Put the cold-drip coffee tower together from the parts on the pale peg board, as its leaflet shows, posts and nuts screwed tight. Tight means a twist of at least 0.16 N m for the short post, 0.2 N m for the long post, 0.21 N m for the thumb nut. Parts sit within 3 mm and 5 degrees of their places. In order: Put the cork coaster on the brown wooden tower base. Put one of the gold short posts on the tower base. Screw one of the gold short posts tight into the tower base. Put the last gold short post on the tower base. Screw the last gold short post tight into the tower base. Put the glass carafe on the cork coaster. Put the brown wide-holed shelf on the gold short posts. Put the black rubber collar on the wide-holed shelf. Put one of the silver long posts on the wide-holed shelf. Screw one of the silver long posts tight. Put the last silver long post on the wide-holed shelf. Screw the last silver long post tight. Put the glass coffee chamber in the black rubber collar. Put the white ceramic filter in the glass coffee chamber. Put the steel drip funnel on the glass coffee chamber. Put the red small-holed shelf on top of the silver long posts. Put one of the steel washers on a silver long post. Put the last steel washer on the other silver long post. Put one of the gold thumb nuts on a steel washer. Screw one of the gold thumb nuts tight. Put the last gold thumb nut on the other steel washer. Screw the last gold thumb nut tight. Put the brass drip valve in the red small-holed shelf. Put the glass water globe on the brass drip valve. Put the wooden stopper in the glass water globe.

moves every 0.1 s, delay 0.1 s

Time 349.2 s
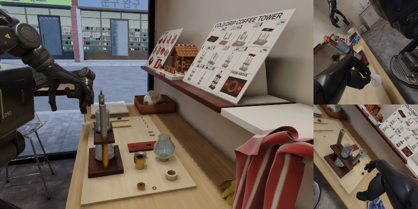C517 R434549411501600499583500556073t515503624i524591625m506591625r490541565l478539559e386508323 L405586517503599486484514598002t515464624i524448625m506445625r490457556l478459551e338556580

L496465447499509500500
L503464449499510501500
L512463450500511501500
L520464454500511501500
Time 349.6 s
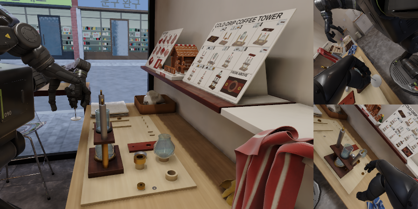C517 R434549411501600499583500556073t515503624i524591625m506591625r490541565l478539559e386508323 L404571495500599487499513599002t515464624i524448625m506445625r490457556l478459551e363540582

L528463458500510501500
L534464463500510501500e561455471
L539466468501509501500
L543467471501509500500
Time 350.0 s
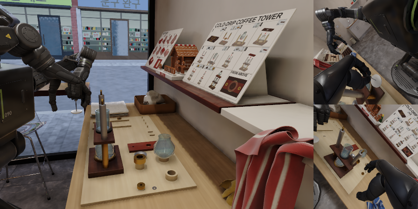C517 R434549411501600499583500556073t515503624i524591625m506591625r490541565l478539559e386508323 L416556478497599489514512598002t515464624i524448625m506445625r490457556l478459551e390521571

L545467472501509501500
L545468474501509501500e543479457
L545470474501509500500e540483454
L542475474501509500500e539494454
